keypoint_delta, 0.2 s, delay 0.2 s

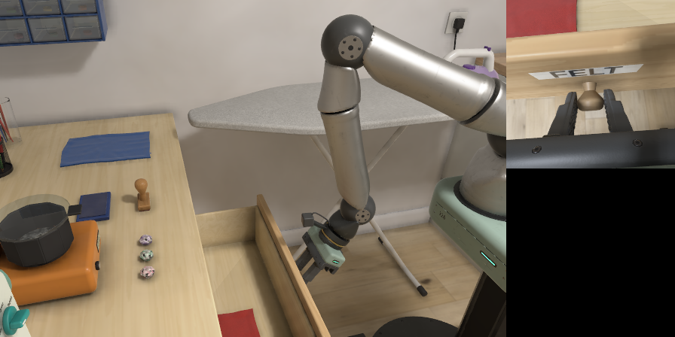R 114 733 700, -56 82 -15, -25 0 97, 31. Base. Camera 1401, 0 52 85, 100 -1 0

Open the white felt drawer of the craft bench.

R548491514538520491529520528 B500500500
